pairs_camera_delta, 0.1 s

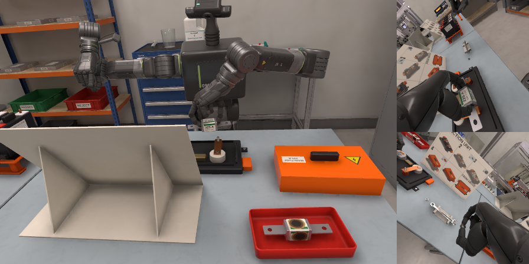R -372 -150 944, 8 88 46, -1 47 -89, 1, tips 18 35 106, 19 58 107, 7 45 62, -10 43 56, -22 42 51. L 33 -36 814, 8 86 50, 99 -10 1, 45, tips 15 -17 124, 24 -76 125, 7 -77 125, -10 -43 56, -22 -42 51. Base. Camera 467, -8 -88 -46

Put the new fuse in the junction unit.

R: position x=+0 y=+0 z=+0 rotation rx=-0.1 ry=+0.0 rz=-0.1 grip=-1 thumb thumb_x=+1 thumb_y=+7 thumb_z=-3 index index_x=+1 index_y=-6 index_z=-3 middle middle_x=+0 middle_y=-1 middle_z=+1 ring ring_x=+0 ring_y=-1 ring_z=+0 little little_x=+1 little_y=-1 little_z=+0 | L: position x=-20 y=+11 z=+2 rotation rx=+0.8 ry=+7.3 rz=+4.3 grip=-15 thumb thumb_x=+2 thumb_y=-23 thumb_z=-5 index index_x=-1 index_y=+12 index_z=-2 middle middle_x=+0 middle_y=+11 middle_z=-3 ring ring_x=+0 ring_y=+0 ring_z=+0 little little_x=+1 little_y=+1 little_z=+1 | base forward=+0 left=+0 turn_left=+0.0
